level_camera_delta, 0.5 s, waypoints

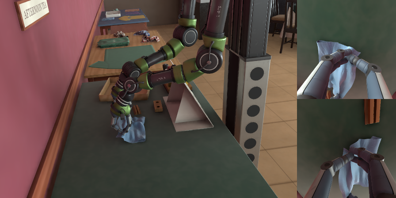R -185 681 1309, 2 100 0, 99 -2 12, 0, tips 0 9 139, 12 15 144, -12 14 144. L -165 681 1115, 2 100 0, -99 2 -12, 0, tips 0 8 142, 12 4 145, -12 -2 143. Base. Camera 743, -3 42 90, 100 7 0

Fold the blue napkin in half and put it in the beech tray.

R520455500500500500501t500506496i500493497m500493497 L520455500500500500501t500490495i500510495m500505497 B500501500
